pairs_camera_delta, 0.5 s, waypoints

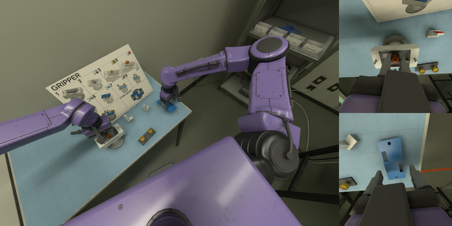R -2 -60 699, 0 50 87, 66 -65 37, 76. L -292 102 563, 0 50 86, 88 -41 24, 26. Camera 627, 0 -50 -87

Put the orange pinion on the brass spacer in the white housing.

R: position x=+0 y=+0 z=+0 | L: position x=+0 y=+2 z=+4 grip=-26
